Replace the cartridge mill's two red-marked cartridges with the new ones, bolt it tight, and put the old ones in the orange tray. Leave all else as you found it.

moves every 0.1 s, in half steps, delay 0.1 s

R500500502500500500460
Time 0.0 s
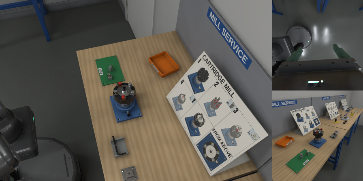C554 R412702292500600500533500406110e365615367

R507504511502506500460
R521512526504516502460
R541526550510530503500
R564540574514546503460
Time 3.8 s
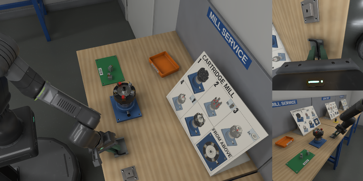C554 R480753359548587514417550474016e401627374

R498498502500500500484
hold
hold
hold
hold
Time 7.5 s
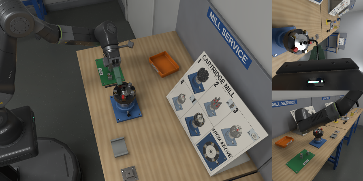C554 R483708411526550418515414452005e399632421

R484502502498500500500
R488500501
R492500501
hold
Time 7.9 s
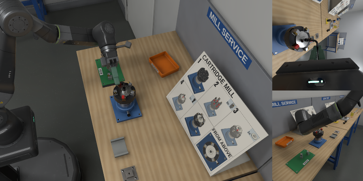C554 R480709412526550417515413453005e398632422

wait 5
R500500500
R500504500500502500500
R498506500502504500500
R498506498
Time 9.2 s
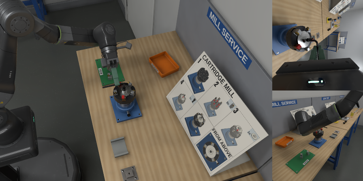C554 R480711412525550417514414452005e399633422

R500506498
R500504498
R498502498
hold
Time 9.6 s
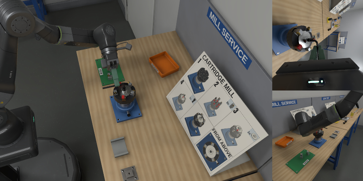C554 R480712412524550417515414452005e399633423

hold
R498500498500500500514
R498500498500500500511
hold
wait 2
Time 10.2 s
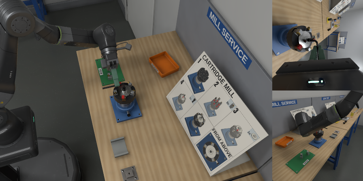C554 R480712412525550417514413452013e399633423

hold
R498496502
R495492511
R492486521
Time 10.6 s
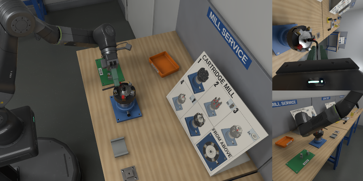C554 R480712412525550417514413452016e399633423

R489480531
R487480532506500501484
R487486526517500504500
R485498514537500512500
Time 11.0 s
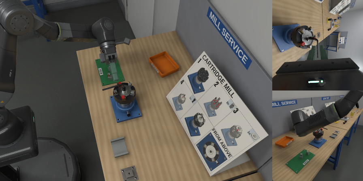C554 R478709419524553419515415449016e396632424

R484512502560500518500
R483520494573500522500
R481522494579500524500
R483520496575500522500
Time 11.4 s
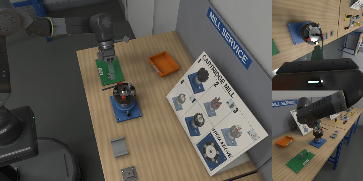C554 R475711420517581444523442422000e391626415

R486516497564500519500
R490514499552500517500
R492510499537500512500
R491504493523500508500
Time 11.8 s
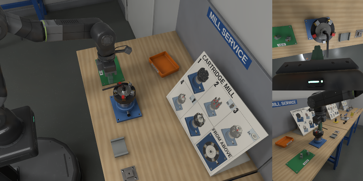C554 R472715419503599489528489405000e388622404

R492500483
R493500475
R495500472
R499500470
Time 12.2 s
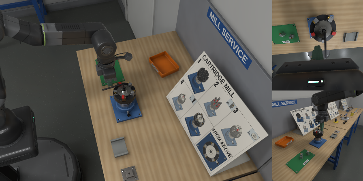C554 R471716415500600500529500404000e387621400

R503498470
R507498469
R512498465
R522498463
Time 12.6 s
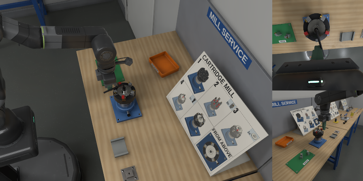C554 R472716410500600500529500404000e388621398

R536498460
R555500468
R574500480
R583500509
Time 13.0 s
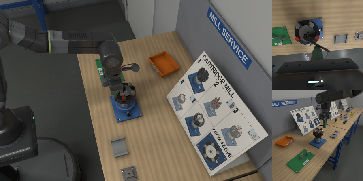C554 R480716402500600500529500404000e394624397

R583500545
R559498578
R522498594502498498500
R477496591502496498500
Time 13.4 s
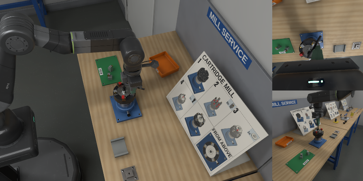C554 R497716410499600499529500404000e408632402

R442498575500494498500
R418498541500492500500
R407498498502492500500
R419498456502492500500
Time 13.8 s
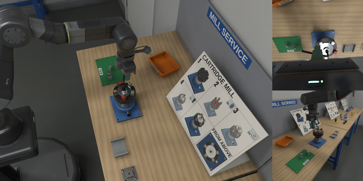C554 R487716426500600499533499406000e401629407

R446498425500492500500
R487500413500492500500
R527500413500492502500
R562500435500492502500
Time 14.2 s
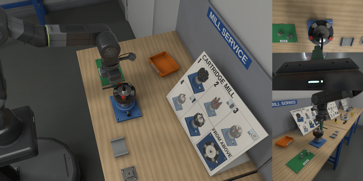C554 R477716410501600500539500408000e393623398

R585500471498490500500
R586498515498490500500
R570498555500492500500
R537498581500492498500
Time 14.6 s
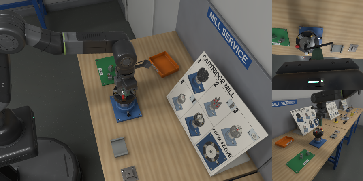C554 R494716407500600500545500411000e407631401

R498498591500492498500
R456498579500492498500
R423498552500492498500
R428498526502494500500
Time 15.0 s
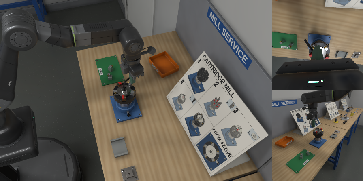C554 R494716423500600500550500413000e406632407

R463498508
R492500501
R500500500500500500500
hold
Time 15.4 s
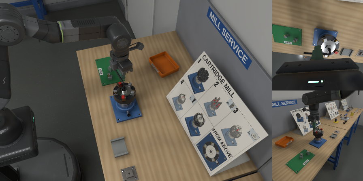C554 R485716427500600500552500415000e399628407

hold
R498498498
hold
R485498490
R454498467500496500500
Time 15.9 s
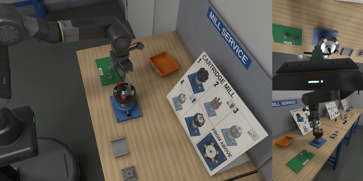C554 R484716427500600500553500415000e399628407

R441498438500492500500
R463498415500492500500
R505498411500492500500
R546500423500492500500
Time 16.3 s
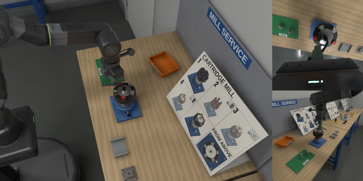C554 R476716412501600501557500418000e392623399

R573500452498492500500
R588500493498492500500
R582500532500492500500
R555500567500490500500
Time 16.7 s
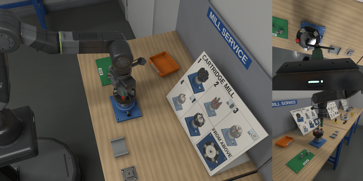C554 R492716406500600500562500421000e406630400

R519498586500490498500
R477496589500492498500
R441496571500492500500
R415498535500492500500
